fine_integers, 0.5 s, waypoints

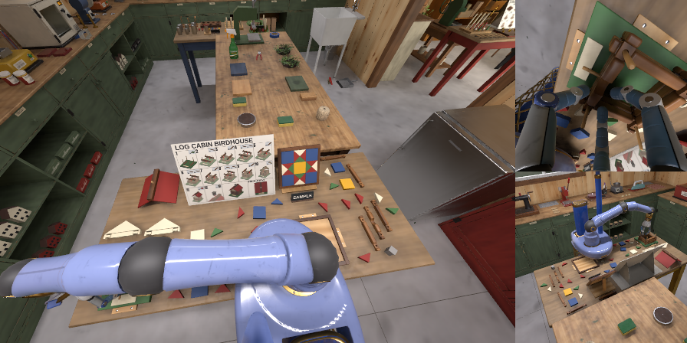R 101 590 84, -2 -17 -98, 100 -4 -2, 34, tips 0 -28 147, 20 13 145, -19 14 145. Base. Head -8 55. Camera 12 142 768, 57 -8 -82, -14 -99 0
10086,59023,8439,21760,21037,-2076,3403,0,-2809,14651,1954,1313,14544,-1908,1357,14532,0,0,0,-1400,9606

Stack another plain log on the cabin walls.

12680,53607,15568,22776,22051,-5,3990,0,-2877,14649,2382,1383,14603,-2325,1443,14595,7,2,0,-1412,9597
